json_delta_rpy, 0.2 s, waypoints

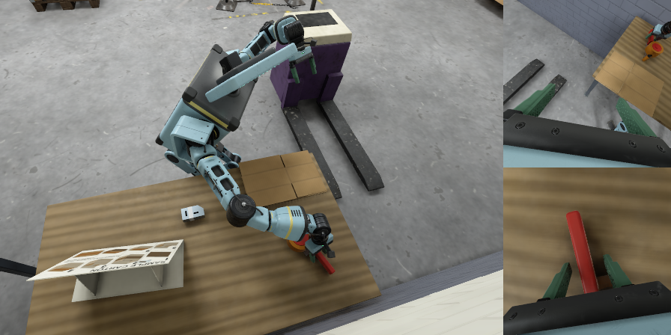R 681 -473 29, 28 -25 -93, -67 -74 0, 58. L 434 260 354, 52 -37 -77, -58 -82 0, 110. Base. Camera 409 -804 1115, -10 53 -84, 96 27 5

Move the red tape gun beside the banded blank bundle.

{"right": {"position": {"x": 0.0, "y": -0.1, "z": 0.0}, "rotation": {"roll": 0.0, "pitch": -0.2, "yaw": 0.5}, "grip": 0.16}, "left": {"position": {"x": 0.0, "y": 0.0, "z": -0.1}, "rotation": {"roll": -0.2, "pitch": -0.4, "yaw": 0.0}}, "base": {"forward": -0.2, "left": -0.2, "turn_left": 0.0}}
